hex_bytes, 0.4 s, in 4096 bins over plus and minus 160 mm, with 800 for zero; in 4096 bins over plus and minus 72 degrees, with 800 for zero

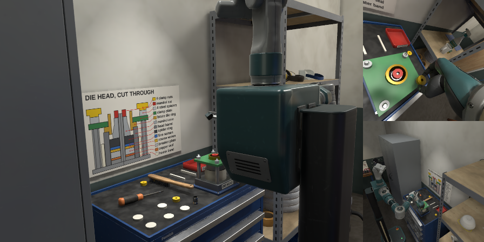R 204 343 1221, -1 100 -1, 21 1 98, 11, tips 14 29 124, 15 66 125, 6 45 62, -10 43 56, -22 42 51. Base. Camera 496, -1 16 99, 100 4 0

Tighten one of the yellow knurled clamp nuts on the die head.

806800807800802D47FFF800800800800800800800800800800800800800800800800800800
